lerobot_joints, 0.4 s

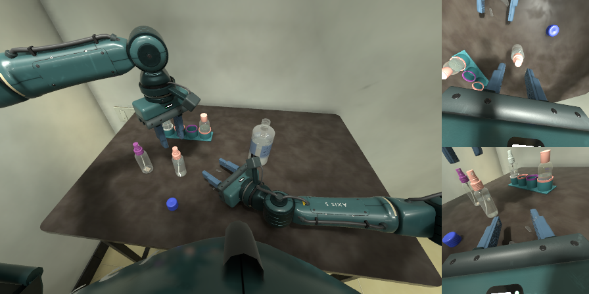R joints 56 36 -97 119 -30 -37 -91, 424 53 34, 63 75 -21, 76 -65 0, 56. L joints 97 43 -87 108 97 -95 -64, 431 162 140, 0 0 -100, -77 64 0, 38. Torso joints 268. Base. Head 5 45. Camera 110 7 441, 70 6 -71, 9 -100 0
{"right_j1.pos": 55.5, "right_j2.pos": 36.2, "right_j3.pos": -96.8, "right_j4.pos": 119.1, "right_j5.pos": -29.6, "right_j6.pos": -37.5, "right_j7.pos": -91.3, "right_grip.pos": 51, "left_j1.pos": 97.1, "left_j2.pos": 42.9, "left_j3.pos": -87.2, "left_j4.pos": 108.0, "left_j5.pos": 97.2, "left_j6.pos": -95.5, "left_j7.pos": -64.2, "left_grip.pos": 35, "t1.pos": 267.8, "forward.pos": 0.0, "left.pos": 0.0, "turn_left.pos": 0.0, "pan.pos": 5.0, "tilt.pos": 45.0}

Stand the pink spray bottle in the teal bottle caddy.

{"right_j1.pos": 55.5, "right_j2.pos": 36.2, "right_j3.pos": -96.8, "right_j4.pos": 119.2, "right_j5.pos": -29.5, "right_j6.pos": -37.5, "right_j7.pos": -91.3, "right_grip.pos": 51, "left_j1.pos": 96.4, "left_j2.pos": 42.8, "left_j3.pos": -87.4, "left_j4.pos": 109.9, "left_j5.pos": 96.6, "left_j6.pos": -94.9, "left_j7.pos": -63.2, "left_grip.pos": 35, "t1.pos": 267.8, "forward.pos": 0.0, "left.pos": 0.0, "turn_left.pos": 0.0, "pan.pos": 5.0, "tilt.pos": 45.0}
